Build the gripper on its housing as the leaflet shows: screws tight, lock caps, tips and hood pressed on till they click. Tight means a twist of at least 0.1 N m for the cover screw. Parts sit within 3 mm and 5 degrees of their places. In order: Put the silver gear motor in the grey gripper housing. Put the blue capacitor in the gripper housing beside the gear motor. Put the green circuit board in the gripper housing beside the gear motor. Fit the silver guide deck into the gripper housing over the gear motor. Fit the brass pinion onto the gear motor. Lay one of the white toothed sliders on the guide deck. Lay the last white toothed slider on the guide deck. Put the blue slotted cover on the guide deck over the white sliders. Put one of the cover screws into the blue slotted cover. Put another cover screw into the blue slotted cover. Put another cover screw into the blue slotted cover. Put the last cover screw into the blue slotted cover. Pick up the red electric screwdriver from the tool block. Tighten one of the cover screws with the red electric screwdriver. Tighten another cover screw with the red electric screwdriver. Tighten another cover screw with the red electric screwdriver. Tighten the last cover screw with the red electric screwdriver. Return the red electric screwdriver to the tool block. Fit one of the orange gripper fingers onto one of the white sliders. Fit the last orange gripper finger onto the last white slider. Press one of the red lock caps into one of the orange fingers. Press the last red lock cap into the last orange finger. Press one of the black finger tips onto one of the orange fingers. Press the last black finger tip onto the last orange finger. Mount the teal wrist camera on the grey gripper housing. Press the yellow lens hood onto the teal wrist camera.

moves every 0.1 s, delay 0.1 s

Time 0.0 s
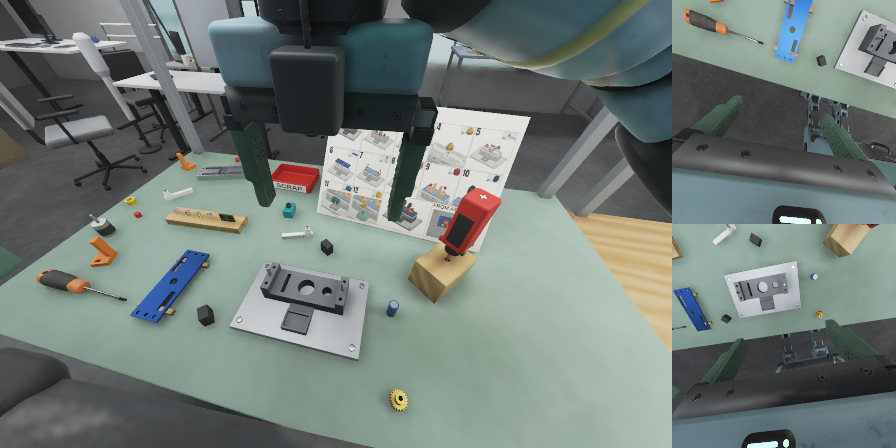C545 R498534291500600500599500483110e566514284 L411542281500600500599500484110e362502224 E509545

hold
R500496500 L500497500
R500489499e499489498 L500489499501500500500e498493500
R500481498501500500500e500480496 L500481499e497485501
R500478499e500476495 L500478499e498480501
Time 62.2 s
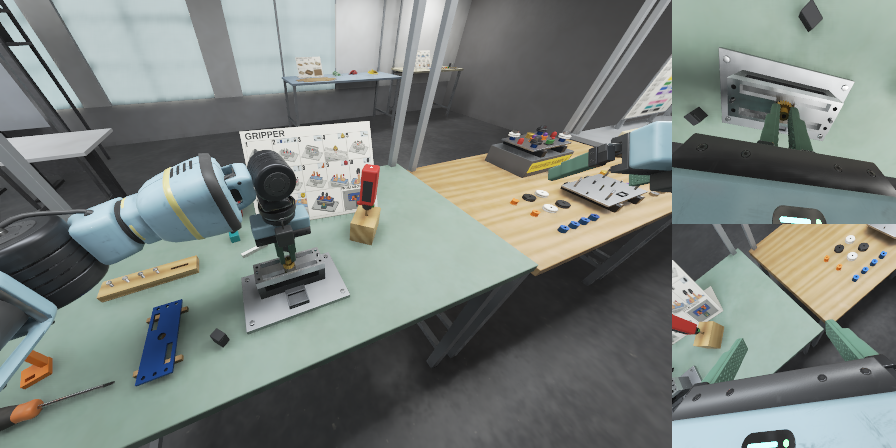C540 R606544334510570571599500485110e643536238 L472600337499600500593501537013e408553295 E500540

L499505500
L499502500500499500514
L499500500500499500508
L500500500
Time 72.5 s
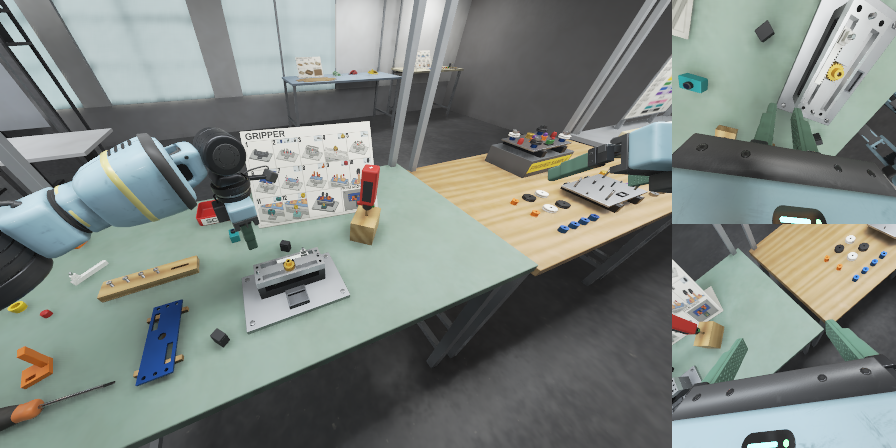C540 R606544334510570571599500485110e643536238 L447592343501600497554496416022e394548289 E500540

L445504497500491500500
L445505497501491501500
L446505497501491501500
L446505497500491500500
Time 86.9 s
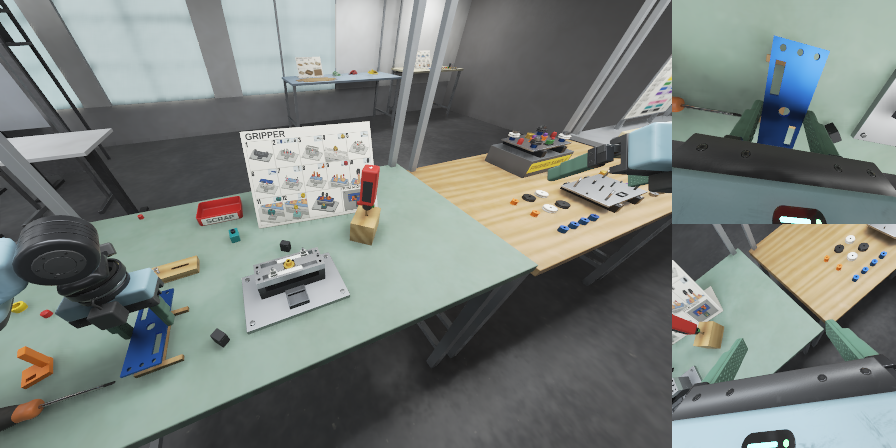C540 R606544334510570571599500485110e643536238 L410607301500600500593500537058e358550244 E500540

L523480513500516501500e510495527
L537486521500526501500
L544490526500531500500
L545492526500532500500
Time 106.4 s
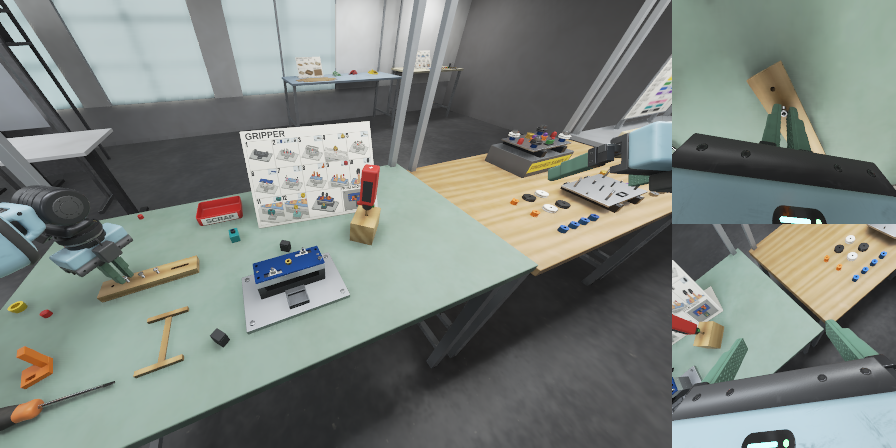C540 R606544334510570571599500485110e643536238 L371613334500600500526500596010e364553257 E500540

L500477500
L501474500
L501477500
L501486500e500492501
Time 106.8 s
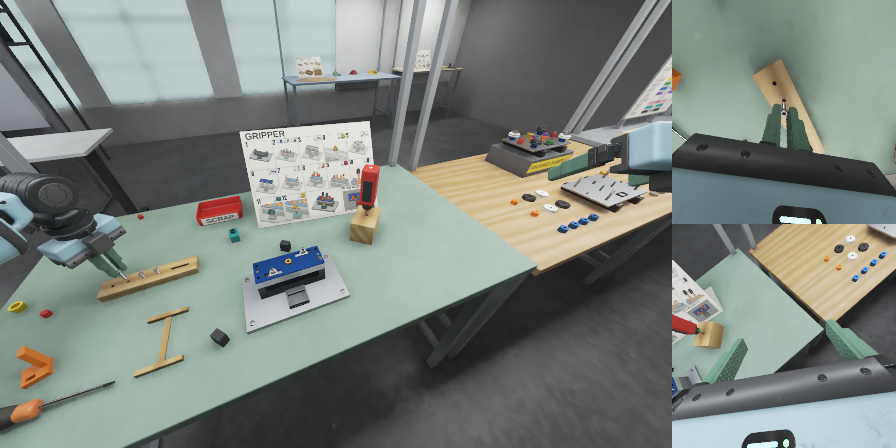C540 R606544334510570571599500485110e643536238 L371605334500600500526500596010e363551257 E500540

hold
hold
hold
L511499499500503500500
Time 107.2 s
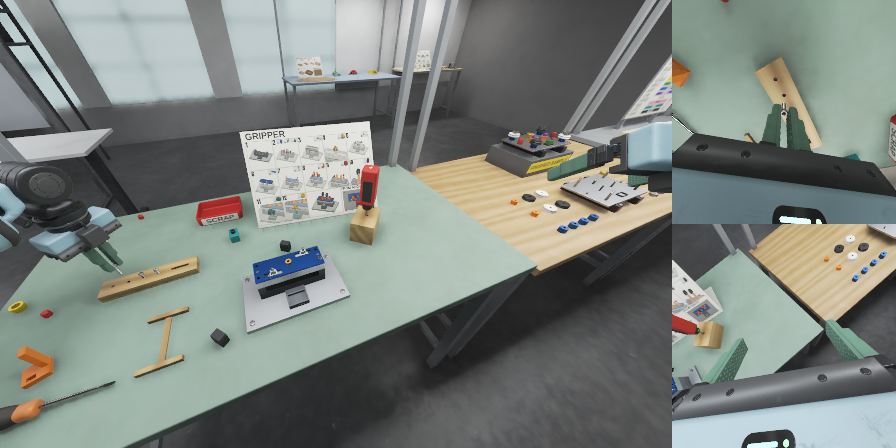C540 R606544334510570571599500485110e643536238 L371601334500600500526500596010e363549257 E500540

L525496498500507500500
L538494496500512500500
L546493495500515500500
L550492495500515500500
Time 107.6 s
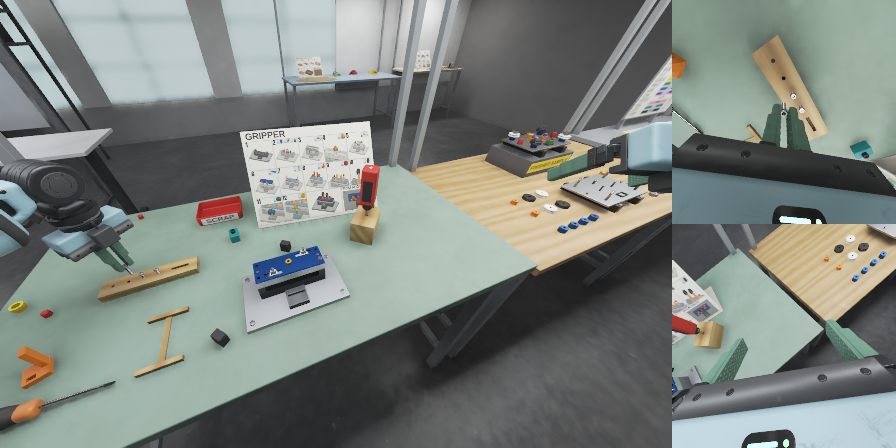C540 R606544334510570571599500485110e643536238 L381600333500600500536500593010e364549258 E500540

L550492496500515499500
L549492496500516499500e509497515
L550491496499516500500e512496519
L550491495499516500500e513497519
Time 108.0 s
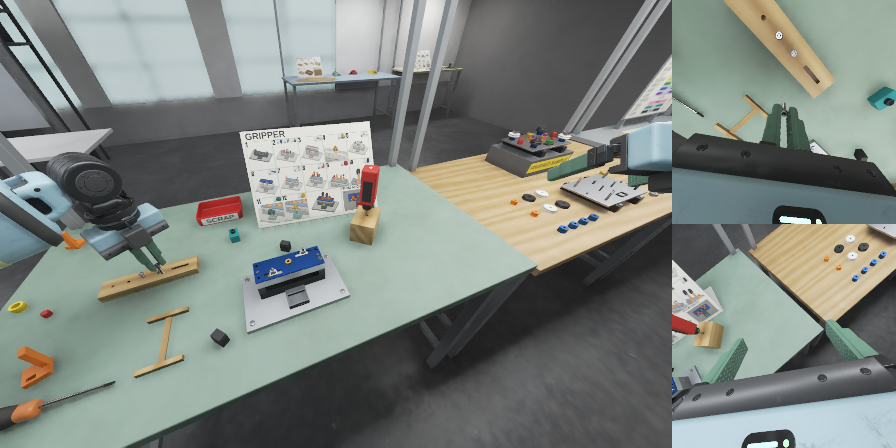C540 R606544334510570571599500485110e643536238 L403596331500600501557500582010e367549263 E500540

L550492495500515499500e515498520
L550492495500515499500
L549493494500516500500
L550492495500516500500
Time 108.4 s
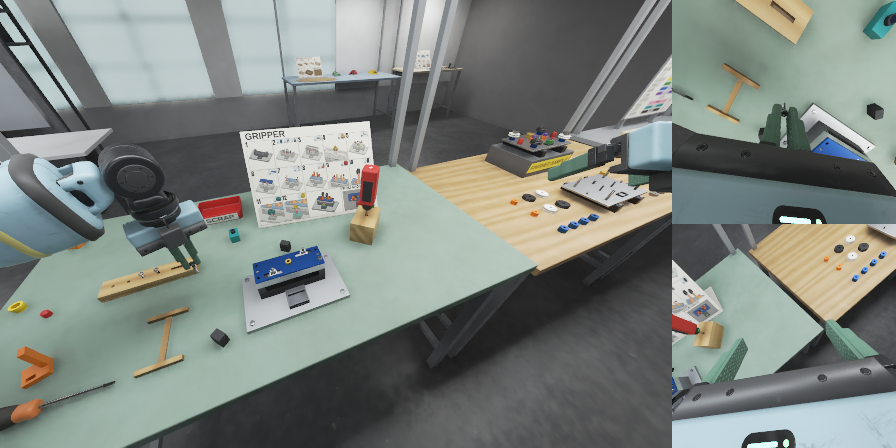C540 R606544334510570571599500485110e643536238 L425593329500600500575500566010e373548272 E500540

L551492496500516500500
L551493496499515499500e528495525
L548495496499514499500
L533504497500510500500
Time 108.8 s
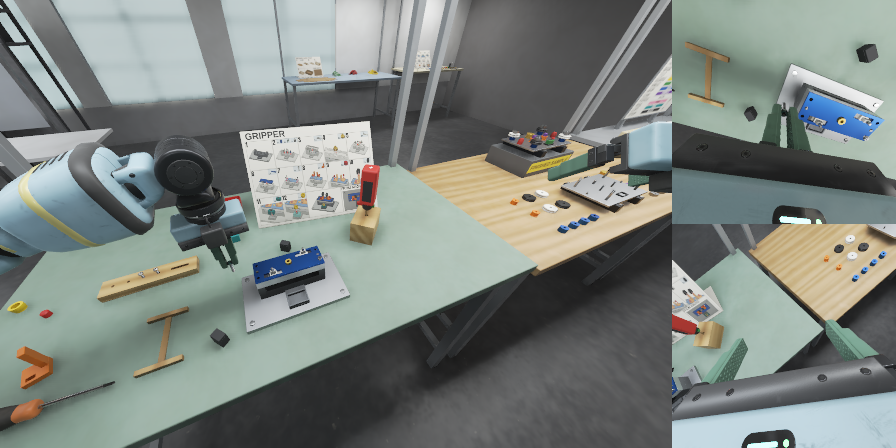C540 R606544334510570571599500485110e643536238 L447589326500600500589500546010e385547283 E500540

L516512499500505500500
L505511500
hold
hold
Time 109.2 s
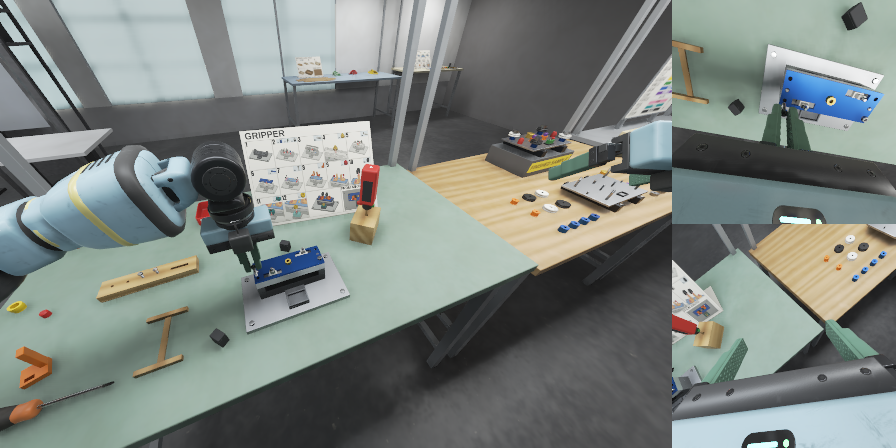C540 R606543333510570571599500485110e643536238 L457592325500600499593500537010e391548287 E500540

hold
L500501501501500500500
L500502501
L501504501
L501505500
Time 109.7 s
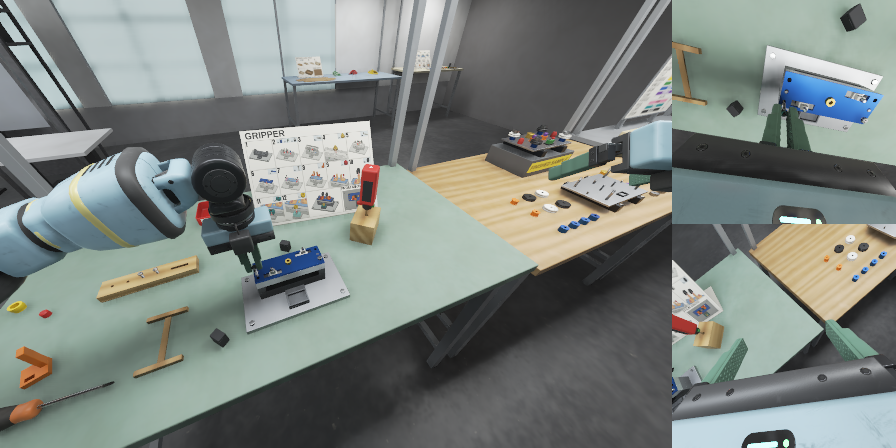C540 R606543334510570571599500485110e643536238 L457592326500600500593500537010e391548287 E500540

L500505500
L500505500
hold
hold
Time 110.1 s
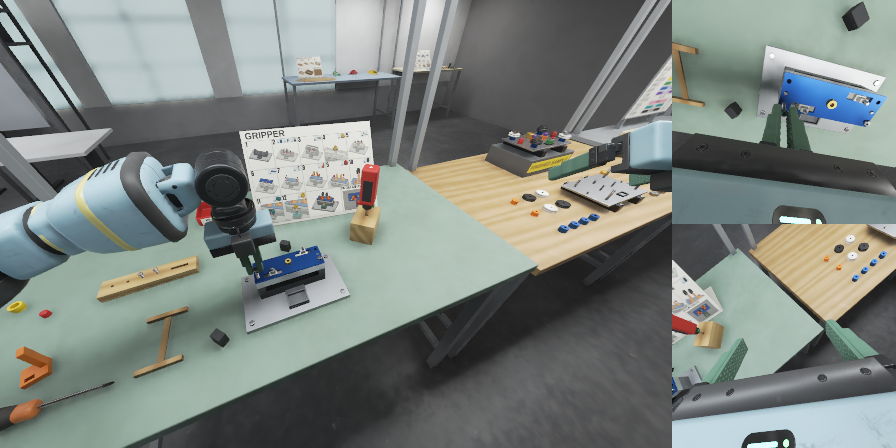C540 R606544333510570571599500485110e643536238 L457594326500600500593500537010e391549287 E500540

L500500501
hold
L500501500501500500500
L499505500502500501500
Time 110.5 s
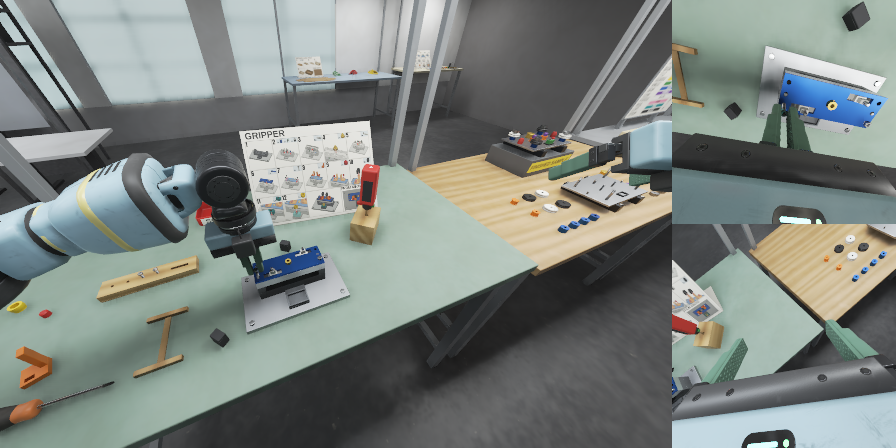C540 R606544333510570571599500485110e643536238 L457595326500600500593500537010e391549287 E500540

L499509500502500501500
L499512500
L499512500
L500507500
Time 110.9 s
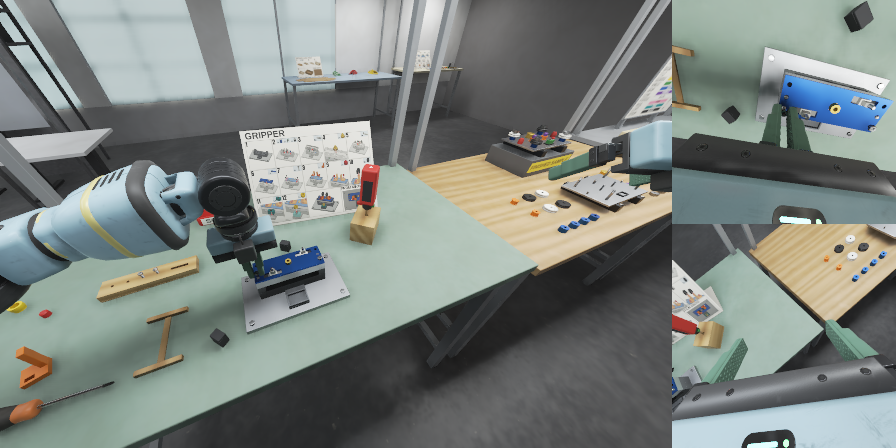C540 R606544333510570571599500485110e643536238 L457598326499600502593500537010e390551287 E500540

L500502500500500500514
L500500501500500500506
hold
hold
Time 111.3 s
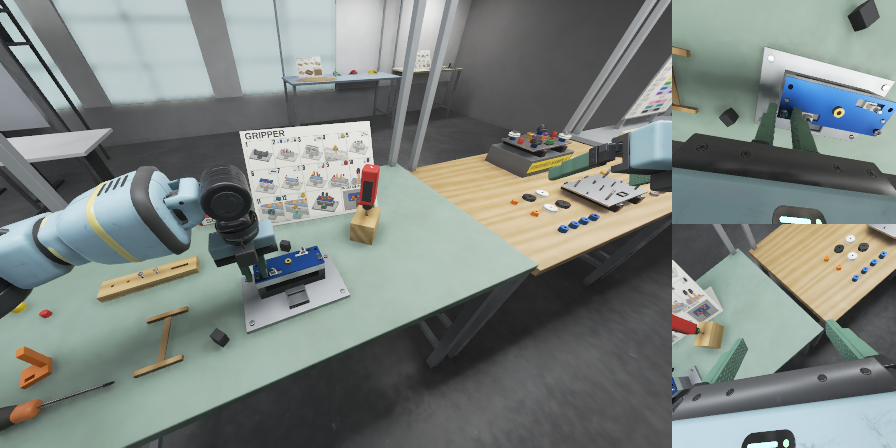C540 R606543333510570571599500485110e643536238 L457600326499600502593500537017e390552287 E500540

hold
hold
L500488500
L497477500500499500506
L481480502500494500500
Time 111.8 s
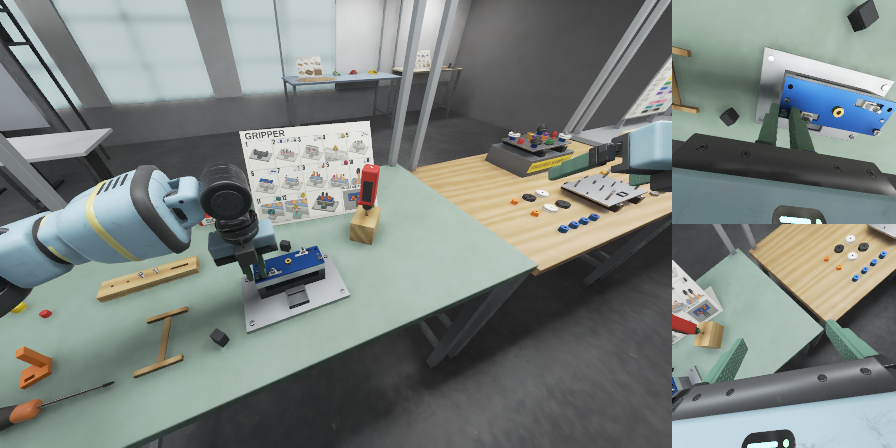C540 R606544333510570571599500485110e643536238 L457598326499600502593500537016e390551287 E500540

L464489505500487500500e479492485
L453498506500484500500e473495479
L449503507500483500500e473499477
L448504507499483500500e475501476
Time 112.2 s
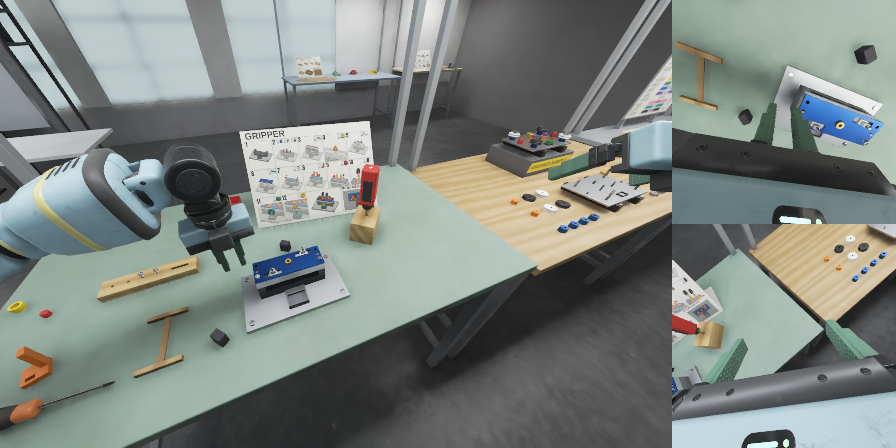C540 R606544334510570571599500485110e643536238 L443592328499600502586500552022e382548281 E500540

L449503506499483500500e478500477
L449503506500482500500
L450504507500483500500
L449502508500483500500
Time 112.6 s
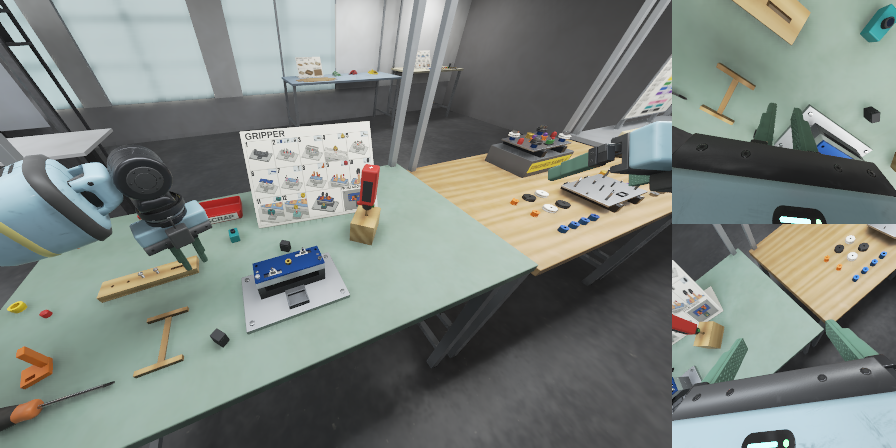C540 R606544334510570571599500485110e643536238 L421594331499600501569500572022e373548271 E500540

L450502508500483500500
L450504507500483500500
L449506507500483500500e492498488
L449506507500483500500e494497491
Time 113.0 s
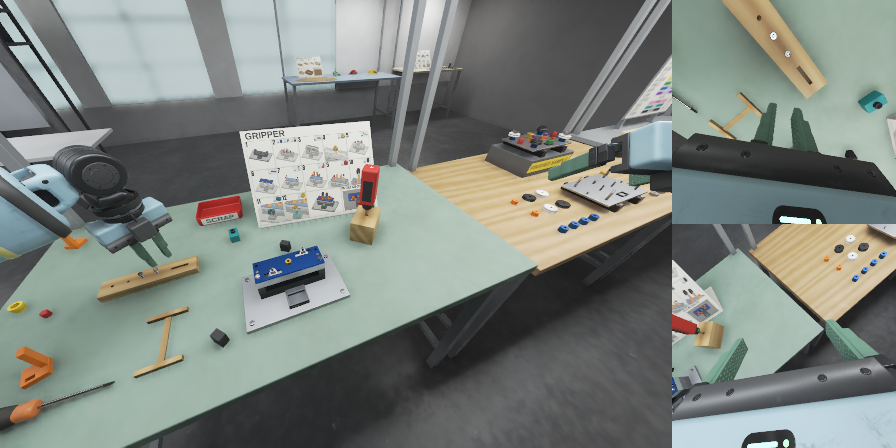C540 R606544334510570571599500485110e643536238 L398596334500600501548500588022e367549264 E500540

L454506507500484500500
L470513505500489500500
L487517503500495500500
L496512501
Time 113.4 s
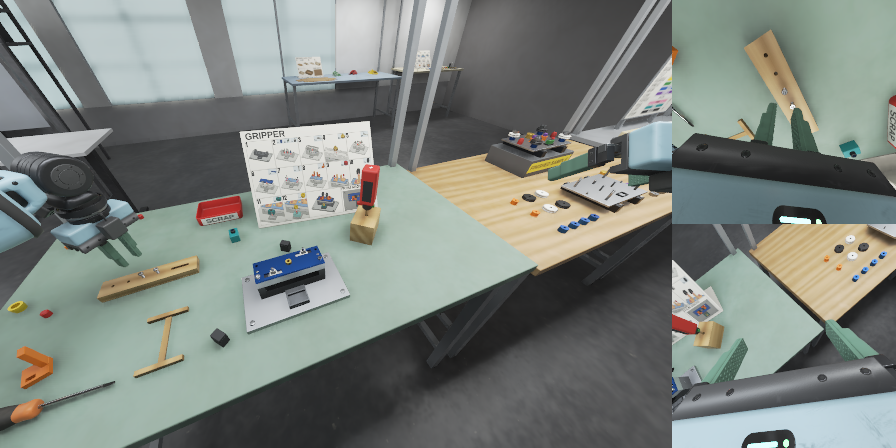C540 R606544334510570571599500485110e643536238 L380600337500600500527500596022e366549261 E500540

hold
hold
hold
L500510500
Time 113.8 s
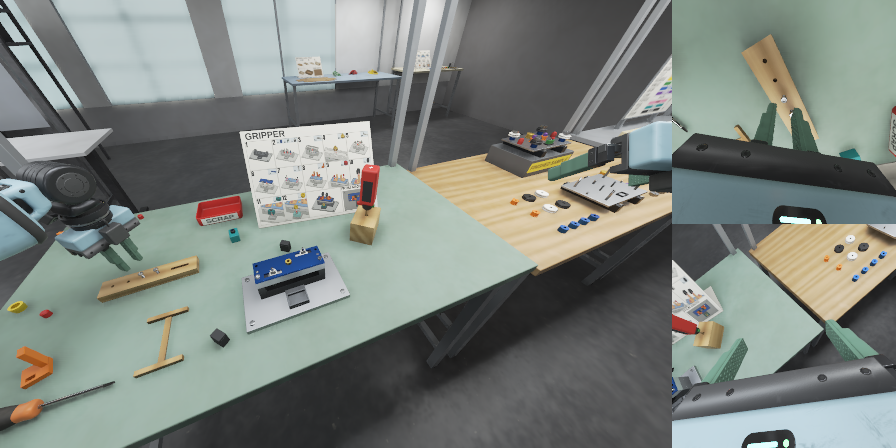C540 R606544334510570571599500485110e643536238 L378603337500600500526500597022e366550261 E500540

L499520500
L499524500
L500522500
L501514499
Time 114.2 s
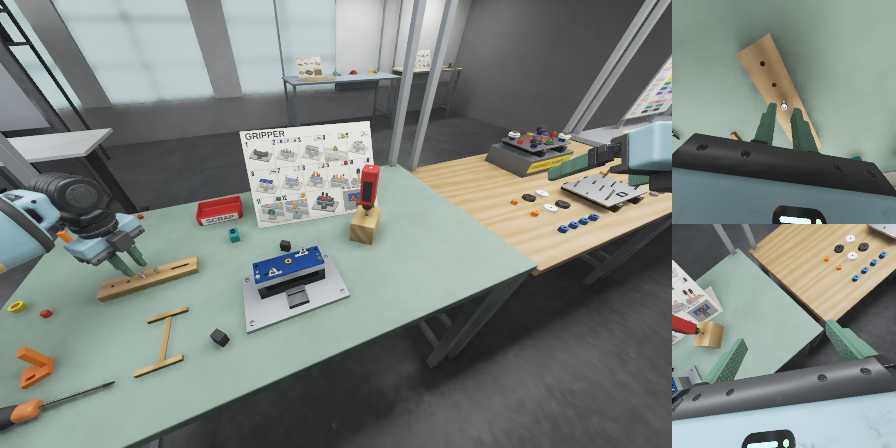C540 R606544334510570571599500485110e643536238 L378609337500600500526500597022e366552261 E500540

hold
hold
L500500500500501500478
hold
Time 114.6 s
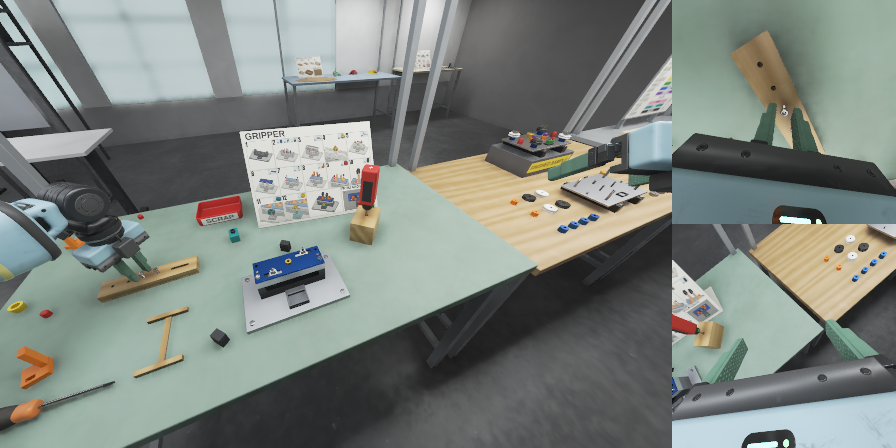C540 R606544334510570571599500485110e643536238 L378613337500600500526500597022e366554261 E500540

L500500500500500500500
hold
L500498500
L500488501
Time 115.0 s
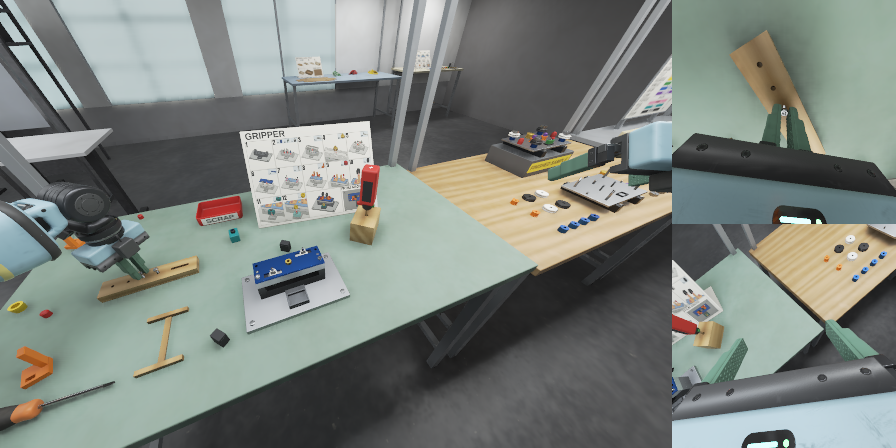C540 R606544334510570571599500485110e643536238 L378613337500600500526500596010e366554261 E500540

L500478501
L500474501
L500476500
L500486499
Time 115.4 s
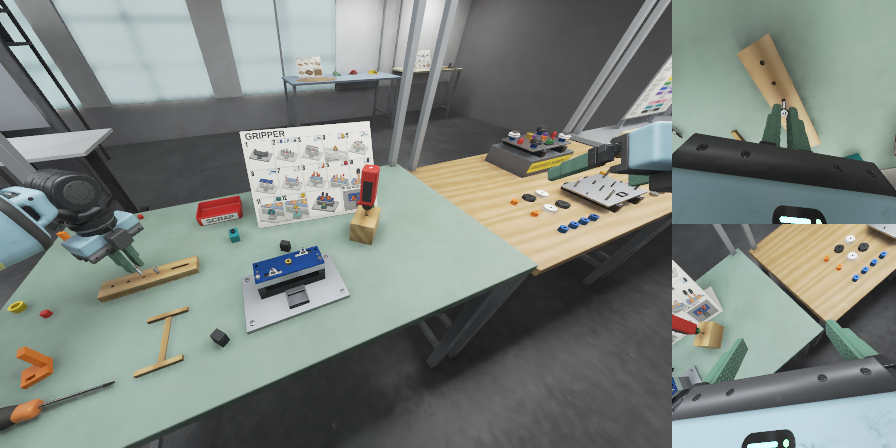C540 R606544334510570571599500485110e643536238 L378605337500600500526500596010e366551261 E500540

L500496500
hold
hold
L512498499500504500500e500496501
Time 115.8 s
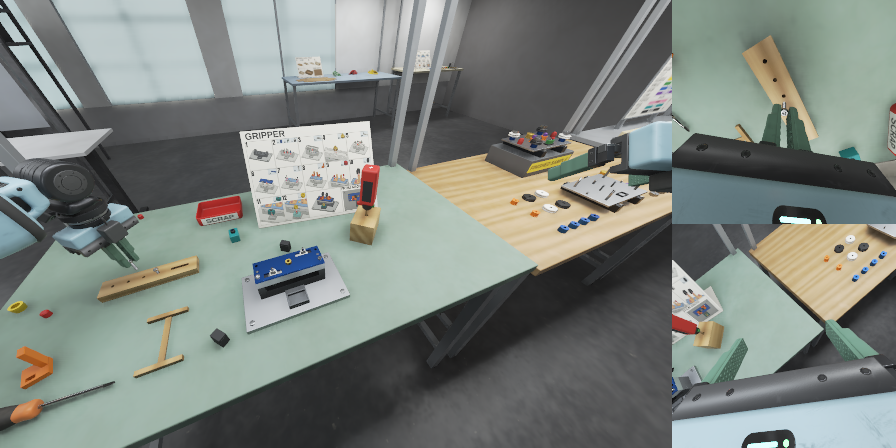C540 R606544334510570571599500485110e643536238 L378601337500600500526500596010e366550261 E500540

L526495498500509500500
L539492498500513500500
L548490499500516500500
L550490499499518500500
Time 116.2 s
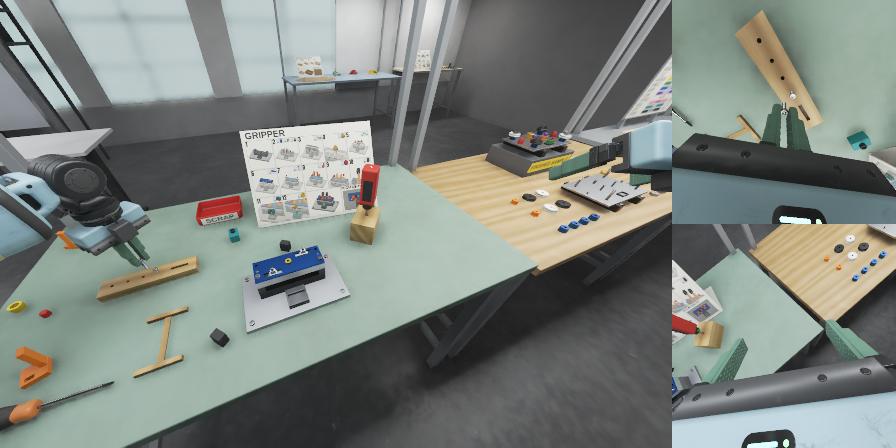C540 R606543333510570571599500485110e643536238 L389599337500600500538500593010e367549263 E500540

L551490499499518500500e513496518
L550491499500518500500
L551491498500518500500
L550490498499518499500
